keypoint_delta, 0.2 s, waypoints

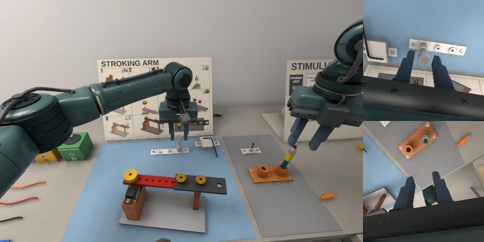R 274 264 270, 0 100 -1, 95 0 -31, 33. L -8 376 411, 1 100 0, -100 1 1, 32. Base. Head -6 37. Camera 1302, 0 60 80, 100 0 0

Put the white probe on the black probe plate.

R500500500498499500498500500 L500499500532500500468501500 B500500500 E500500
